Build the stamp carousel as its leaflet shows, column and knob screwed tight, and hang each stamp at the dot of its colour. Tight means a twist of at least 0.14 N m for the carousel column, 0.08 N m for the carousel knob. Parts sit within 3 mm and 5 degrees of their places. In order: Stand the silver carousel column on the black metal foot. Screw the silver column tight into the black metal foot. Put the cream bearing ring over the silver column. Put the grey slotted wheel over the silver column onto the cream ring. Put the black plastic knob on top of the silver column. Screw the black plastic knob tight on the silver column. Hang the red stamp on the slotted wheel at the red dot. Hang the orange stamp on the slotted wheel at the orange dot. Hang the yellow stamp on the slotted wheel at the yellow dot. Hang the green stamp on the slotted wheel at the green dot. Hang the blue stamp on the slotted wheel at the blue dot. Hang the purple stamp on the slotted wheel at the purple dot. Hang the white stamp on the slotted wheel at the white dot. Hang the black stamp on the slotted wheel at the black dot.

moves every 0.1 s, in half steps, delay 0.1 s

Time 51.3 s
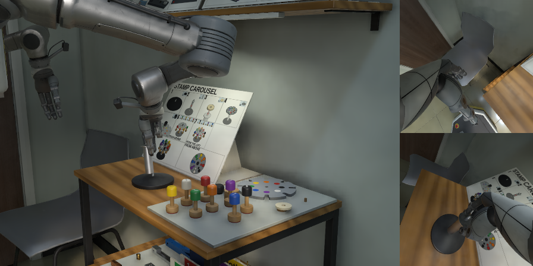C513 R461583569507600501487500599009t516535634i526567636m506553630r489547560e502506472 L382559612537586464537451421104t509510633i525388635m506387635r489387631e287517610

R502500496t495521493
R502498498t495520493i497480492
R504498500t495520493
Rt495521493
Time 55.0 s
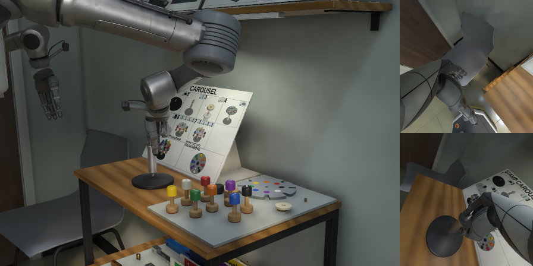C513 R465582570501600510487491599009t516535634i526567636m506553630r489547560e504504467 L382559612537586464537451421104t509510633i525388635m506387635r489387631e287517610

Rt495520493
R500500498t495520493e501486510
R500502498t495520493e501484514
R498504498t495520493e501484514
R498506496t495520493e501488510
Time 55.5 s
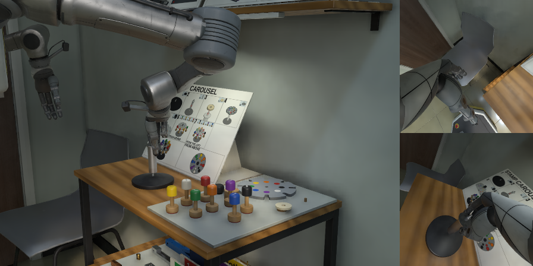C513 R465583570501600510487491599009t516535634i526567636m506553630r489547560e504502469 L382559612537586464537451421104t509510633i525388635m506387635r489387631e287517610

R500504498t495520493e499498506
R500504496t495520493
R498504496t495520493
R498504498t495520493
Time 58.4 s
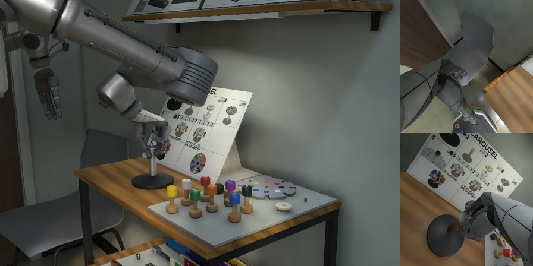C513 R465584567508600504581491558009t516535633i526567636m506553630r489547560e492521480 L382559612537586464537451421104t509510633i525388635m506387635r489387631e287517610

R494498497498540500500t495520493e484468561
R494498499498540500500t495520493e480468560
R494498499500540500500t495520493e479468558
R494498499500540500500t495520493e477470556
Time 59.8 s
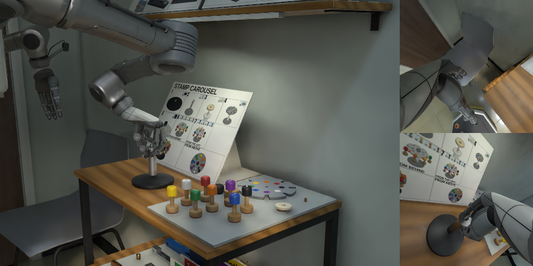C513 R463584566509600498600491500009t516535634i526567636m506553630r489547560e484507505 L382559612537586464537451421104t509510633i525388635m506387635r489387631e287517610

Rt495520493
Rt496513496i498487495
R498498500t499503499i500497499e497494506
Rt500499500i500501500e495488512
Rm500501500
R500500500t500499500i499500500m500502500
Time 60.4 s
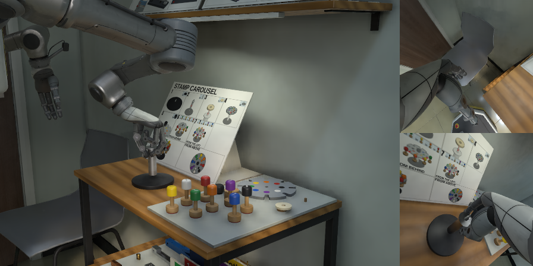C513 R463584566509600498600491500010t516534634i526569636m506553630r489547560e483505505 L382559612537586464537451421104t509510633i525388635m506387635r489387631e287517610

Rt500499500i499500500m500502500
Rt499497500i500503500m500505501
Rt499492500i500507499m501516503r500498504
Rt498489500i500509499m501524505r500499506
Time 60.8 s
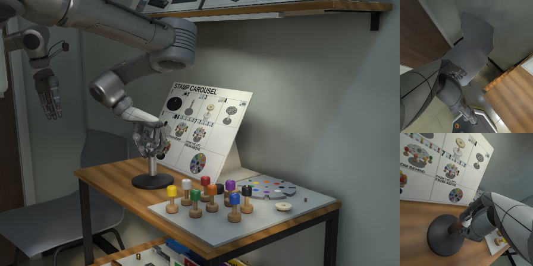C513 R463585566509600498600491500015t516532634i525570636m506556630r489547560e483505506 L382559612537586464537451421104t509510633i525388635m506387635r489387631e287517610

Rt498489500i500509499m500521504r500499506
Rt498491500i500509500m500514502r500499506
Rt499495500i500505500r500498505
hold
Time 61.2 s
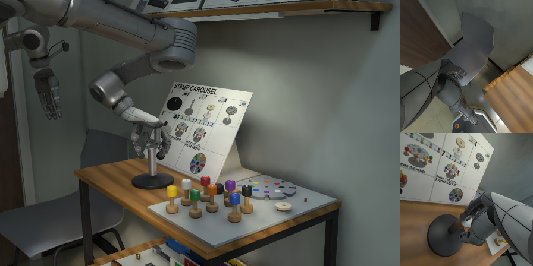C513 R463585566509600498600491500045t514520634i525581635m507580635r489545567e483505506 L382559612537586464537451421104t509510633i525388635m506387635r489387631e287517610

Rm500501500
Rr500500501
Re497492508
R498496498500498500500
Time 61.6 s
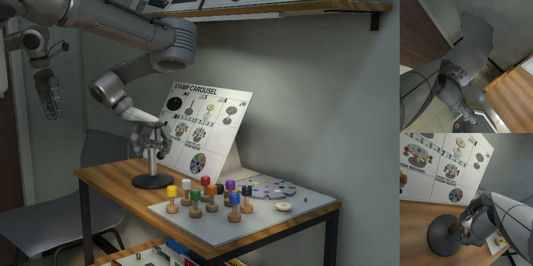C513 R463585566509600498600491500050t513517634i525583635m507583635r489543571e483505506 L382559612537586464537451421104t509510633i525388635m506387635r489387631e288517610

R500492502502490504500e505470507
R501490506503480508500e512458503
R503490508503474510500e519464492
R501490506503468510500
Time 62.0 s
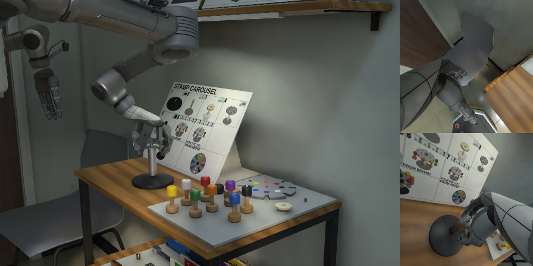C513 R463584568505600500599495510050t513517634i525583635m507583635r489543571e485499507 L382559612537586464537451421104t509510633i525388635m506387635r489387631e288517610

R502490502501456506500
R500494500502440502500
R498496498500420502500
R500496498500404502500
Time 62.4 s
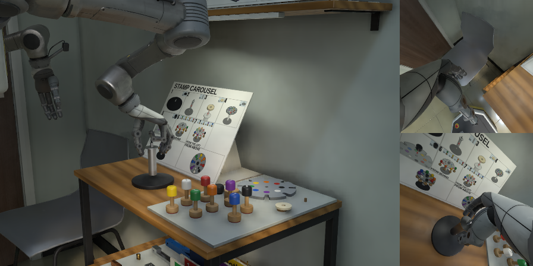C513 R463583569501600502589498546050t513517634i525583635m507583635r489543571e490493502 L382559612537586464537451421104t509510633i525388635m506387635r489387631e288517610

R500494496500396502500
R501494494502400500500e537460443
R500494496502416502500
R500494498502436502500
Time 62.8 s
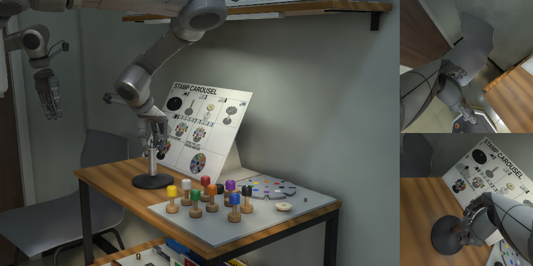C513 R463582569501600501535499594050t513517634i525583635m507583635r489543571e498482491 L382559612537586464537451421104t509510633i525388635m506387635r489387631e287517610

R498490498502450502500
R498488498500458502500
R500488498500460502500
R500490498500466502500
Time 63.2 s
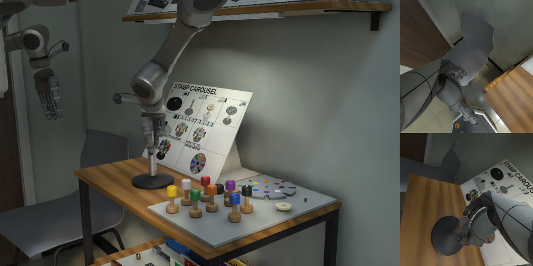C513 R462580570500600501495499600050t513517634i525583635m507583635r489543571e498470492 L382559612537586464537451421104t509510633i525388635m506387635r489387631e287517610

R500494498500482502500
hold
R500500496500500500500
R500498496
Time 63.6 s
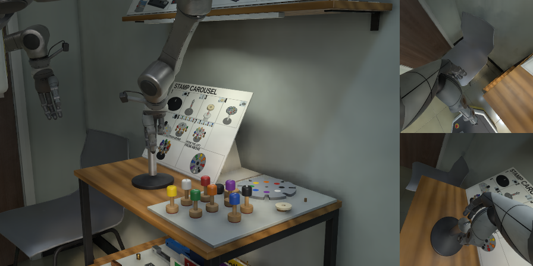C513 R462580570499600501487499599050t513517634i525583635m507583635r489543571e497466494 L382559612537586464537451421104t509510633i525388635m506387635r489387631e287517610

Rt500503500i500498500m500498500
R500498498500502500500t501506500i500494500m500495500
R500500498500506500500t501509500i500491500m500492500
R498498496500510500500
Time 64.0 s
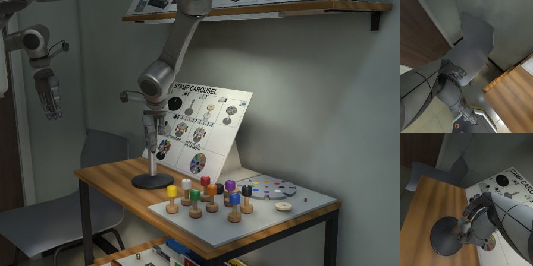C513 R462580570499600501488499599043t514521634i525580635m507580635r489543571e497466494 L382559612537586464537451421104t509510633i525388635m506387635r489387631e287517610

R498498496502516500500t500503500i500500499m499500500
R496500496500534500500t500508498i500500499m500500499r500500497
R498500498500556500500t501513497i500497499m500498499
R498498498500580500500t501512497r500500497e503574492
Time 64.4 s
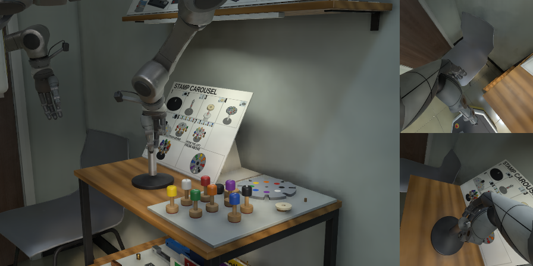C513 R463580569499600501507499600036t514525634i525576634m507577634r489543570e499472490 L382559612537586464537451421104t509510633i525388635m506387635r489387631e287517610

R498498500502598498500t501513497i499494499m500494499r500500497
R498498502502606498500t501512498r500500497
R498498502500606498500t501513498i499494499r500500497
R498498500500606498500t501514497r500501497
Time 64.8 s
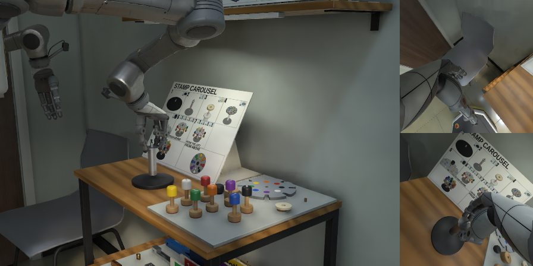C513 R463580569499600502571499571034t514525634i525575635m507575634r489544566e498487492 L382559612537586464537451421104t509510633i525388635m506387635r489387631e287517610

R498498500500606496500t501514497r500501497
R498498500498606498500t501514497r500501497
R498498500498604498500t501514497e439514569
R500500498498604498500t501514497r500501498e441488569
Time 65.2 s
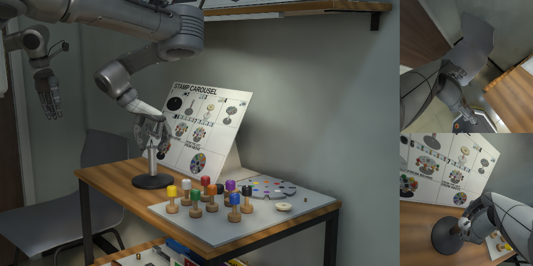C513 R463580569500600501600500500033t514526634i525575635m507575635r489545562e488498503 L382559612537586464537451421104t509510633i525388635m506387635r489387631e288517610

R500498500498606498500t501513497e442482565
R500498500500606500500t501513497r499501499e449486554
R500498498500606500500t501513497r499501499e456490542
R500498498500606500500t501513497
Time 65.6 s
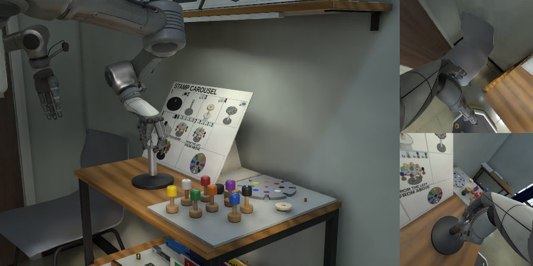C513 R463580568501600500572499430033t515526634i526575635m507575635r489546561e477495516 L382559612537586464537451421104t509510633i525388635m506387635r489387631e288517610

R502496498500604500500t501513497e474518516
R502498498500604500500t501512498
R500498498502606500500t501512497
R500498498502606500500t501512498
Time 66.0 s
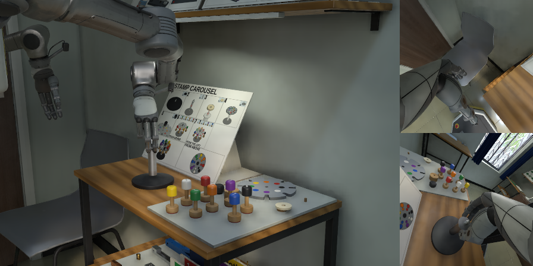C513 R462580568502600499492499400033t515527634i526576635m507576635r488546560e473501518 L382559612537586464537451421104t509510633i525388635m506387635r489387631e288517610

R500498496502606502500t501512498i499493499
R500498496502606502500t501512498
R500498496500606502500t501512497
R500498496500604502500t501512497
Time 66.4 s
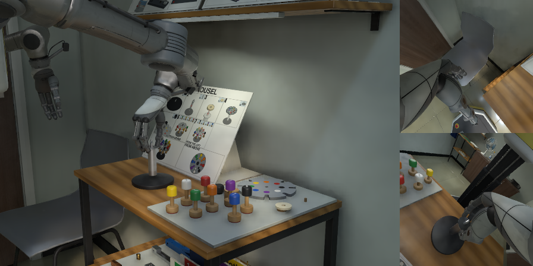C513 R462580569501600498431499428033t515526634i526576635m507576635r488546560e477506511 L382559612537586464537451421104t509510633i525388635m506387635r489387631e287517610

R498498496502606500500t501512497
R498498496502606500500t501512497
R498498496504606502500t501512497
R498498498504606502500t501512497
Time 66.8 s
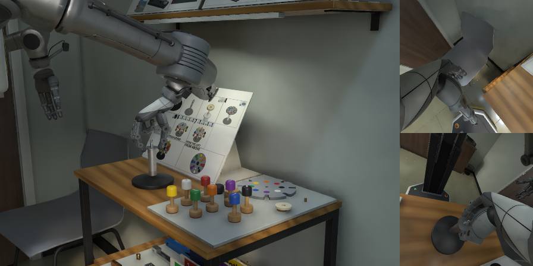C513 R462580569500600498400500507033t515526634i526575635m507575635r488546560e491514488 L382559612537586464537451421104t509510633i525388635m506387635r489387631e287517610

R498498498504600502500t501513498
R498498498504582502500t501513498
R498498498504560502500t501513498
R498498498502532502500t501513497
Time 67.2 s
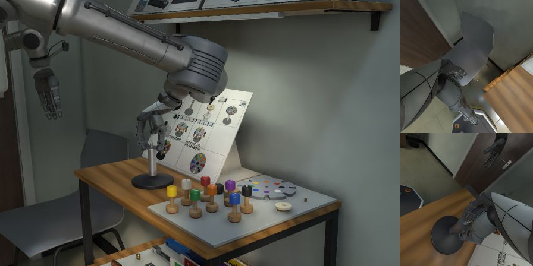C513 R462580569500600499419500559033t514526634i526575635m507575635r488546560e497515476 L382559612537586464537451421104t509510633i525388635m506387635r489387631e287517609

Rt501513497
Rt501513497
hold
R498498498502498500500t501508498i499496499m500497499
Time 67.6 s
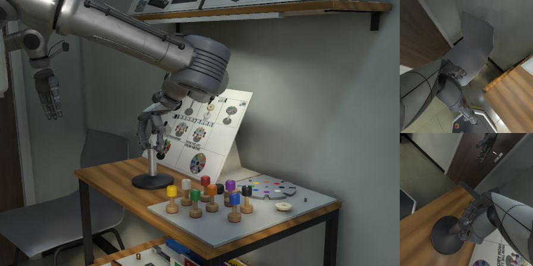C513 R462580569499600500425499566033t514526634i526575635m507575635r488546560e498515472 L382559612537586464537451421104t509510633i525388635m506387635r489387631e287517610

R498498498502496500500t500502500i500499500m500499500
R498498498500488500500t500499500i500501500m500501500
R498498498500468500500
R500498498500444500500i500501500m500501500
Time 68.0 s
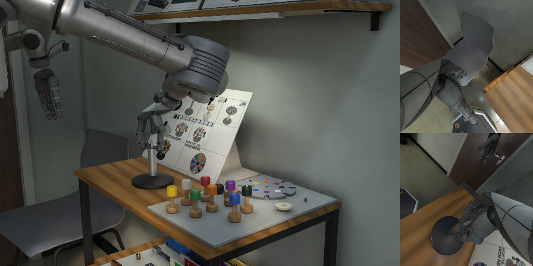C513 R462580569499600500420499560036t514524634i526576635m507576635r488546560e498515473 L382559612537586464537451421104t509510633i525388635m506387635r489387631e287517610

R500498498500420500500t500499500i500501500m500501500
R500498498500404500500t500497500i500504500m500504500
R498498498500396500500t499494500i500507500m500507500r500498504
R498498498498394498500r500499506
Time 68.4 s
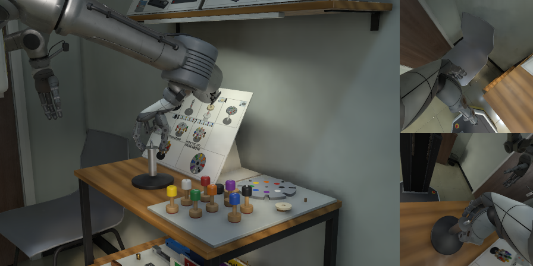C513 R462580569498600500400498503041t514522634i526579635m507579635r488546560e492515486 L382559612537586464537451421104t509510633i525388635m506387635r489387631e287517610

R498496498498394498500r500500507
R498496498498394498500r501499506
R500498498498392496500r501499505
R500498498498392496500r501498504
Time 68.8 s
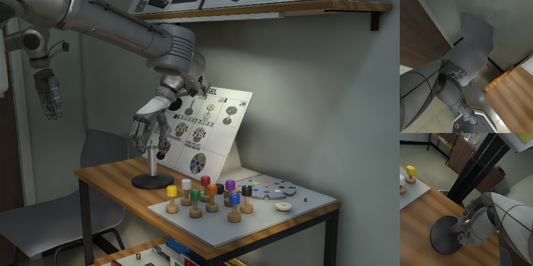C513 R462580569499600500427499431050t513518634i526584635m507584635r489545568e481508506 L382559612537586464537451421104t509510633i525388635m506387635r489387631e287517610

R500496496498394496500r500499502
R500496496498394496500
R500496496498394496500
R500496498498394498500
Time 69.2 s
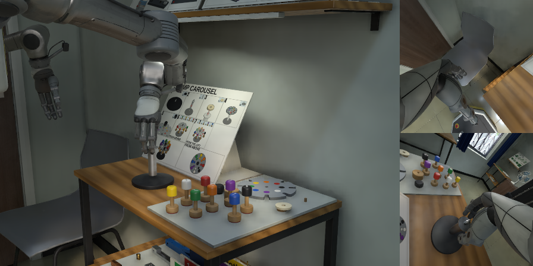C513 R462580568500600500498500400050t513518634i526584635m507584635r489543571e473501517 L382559612537586464537451421104t509510633i525388635m506387635r489387631e288517610

R500498496498394498500
R500498496500394498500
R500496496500394498500
R500496498500396498500
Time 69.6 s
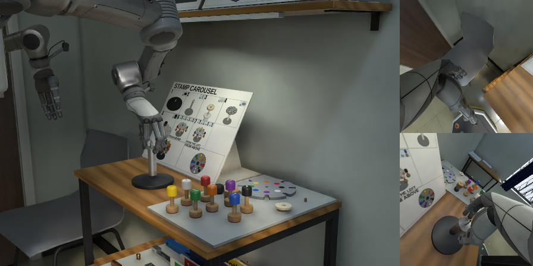C513 R463580568501600500570499428050t513518634i526584635m507584635r489543571e474491520 L382559612537586464537451421104t509510633i525388635m506387635r489387631e288517610

R500496496500396498500
R500498496500396500500
R498498498500396500500
R498496498500398500500
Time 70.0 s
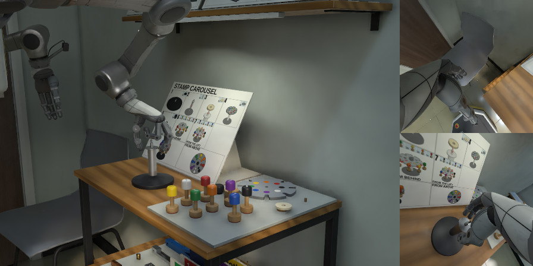C513 R463580569501600501600499499050t513518634i526584635m507584635r489543571e478478518 L382559612537586464537451421104t509510633i525388635m506387635r489387631e288517610

R500496496500398500500
R500498496500396500500
R500498496500396500500
R502496498502396502500
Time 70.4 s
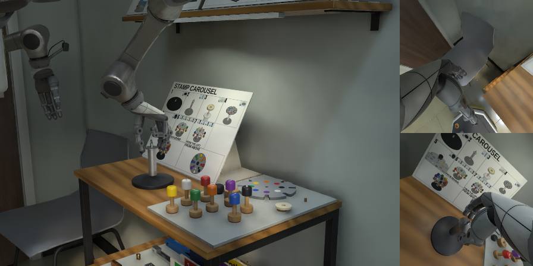C513 R463580569501600501572498570050t513518634i526584635m507584635r489543571e485468511 L382559612537586464537451421104t509510633i525388635m506387635r489387631e287517610

R502498498502396502500
R502498496500402502500e517470471
R502498496500420502500e512482479
R502496500502444502500e507492489
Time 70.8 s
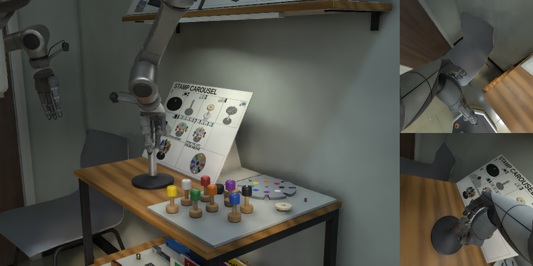C513 R462580569501600500505500600050t513518634i526584635m507584635r489543571e490460503 L382559612537586464537451421104t509510633i525388635m506387635r489387631e287517610

R502496500502472502500
hold
hold
hold
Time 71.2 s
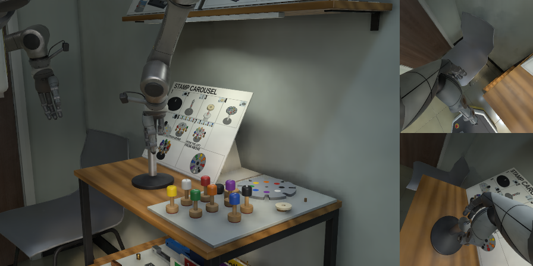C513 R462580569500600501485499599050t513518634i526584635m507584635r489543571e491458502 L382559612537586464537451421104t509510633i525388635m506387635r489387631e287517610

hold
hold
R500498500
hold
hold
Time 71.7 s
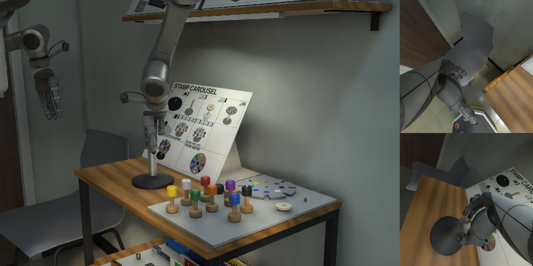C513 R462580570500600501486499599050t513518634i526584635m507584635r489543571e491458502 L382559612537586464537451421104t509510633i525388635m506387635r489387631e287517610

hold
R498500498500504500500t500503500i500498500m500498500
R498500498500506500500t501506500i500494500m500495500
R498498496500508500500t502509500i500491500m500492500
R500496496500514500500t502510500m500490500
